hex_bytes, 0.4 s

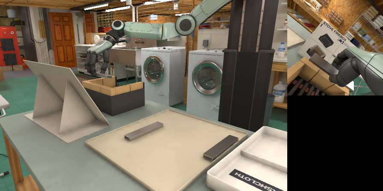R -232 178 1036, -13 99 -10, -69 -16 -70, 27, tips 19 32 149, 30 78 150, 9 78 150, -13 51 67. Base. Camera 370, 0 28 96, 100 2 0

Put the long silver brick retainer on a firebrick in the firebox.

8097CB93A800800800E4F800800800800800800800800800800800800800800800
